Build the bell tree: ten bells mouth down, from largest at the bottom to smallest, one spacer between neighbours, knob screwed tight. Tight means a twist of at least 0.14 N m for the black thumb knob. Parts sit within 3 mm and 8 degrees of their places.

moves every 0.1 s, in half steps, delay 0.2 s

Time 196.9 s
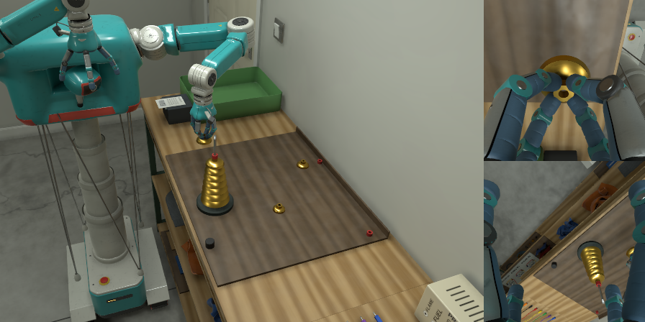C536 R398635528500600500594500533126t500427623i572500623m500572623r428500623e335613513 L474700557500600500459500409012t500512623i513500623m500486623r487500623e504638624

L510404449
L513406446
L519414441
L523424434
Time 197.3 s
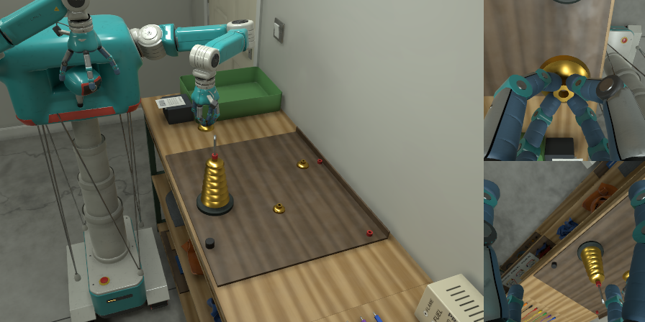C536 R398635528500600500594500533126t500427623i572500623m500572623r428500623e335613513 L477680546500600500459500409012t500512623i513500623m500486623r487500623e503636615

L526448424e481482428
L527474418e478482431
L522504431e481496443
L516526452e488512461
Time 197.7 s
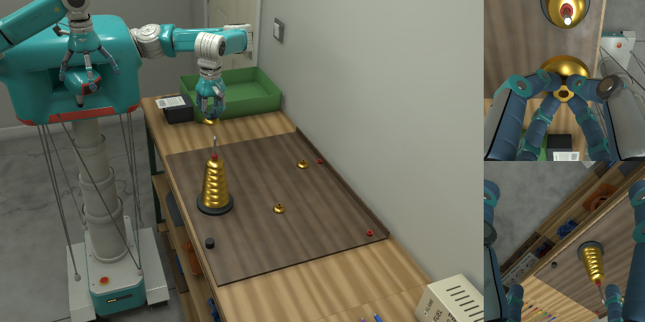C536 R398635527500600500594500533126t500427623i572500623m500572623r428500623e335613513 L482667530499600500459500409012t500512623i513500623m500486623r487500623e500633600

L509530476
L502524492
L498512499
hold
